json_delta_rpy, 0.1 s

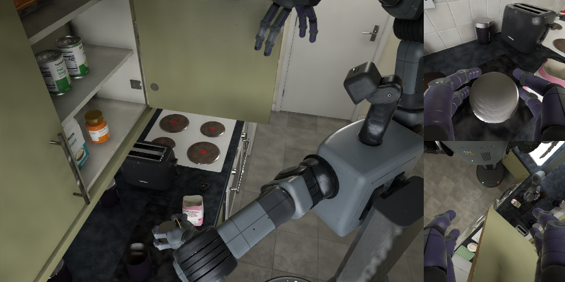R 363 74 876, 0 0 -100, 0 100 0, 151, tips 22 -87 176, 22 87 176, -22 87 176, -22 -87 176. L 427 507 154, 81 15 -56, 17 -98 0, 63, tips 22 46 176, 22 -36 175, -22 -58 176, -22 59 176. Camera -301 740 1278, 64 -39 -66, -52 -85 0

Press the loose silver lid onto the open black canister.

{"right": {"position": {"x": 0.0, "y": 0.1, "z": 0.0}}, "left": {"position": {"x": -2.0, "y": 16.0, "z": 13.9}, "rotation": {"roll": 1.8, "pitch": 0.4, "yaw": 0.6}, "grip": 0.58, "middle": {"middle_x": 0.0, "middle_y": 1.1, "middle_z": -0.1}, "ring": {"ring_x": 0.0, "ring_y": -2.2, "ring_z": -0.2}}}
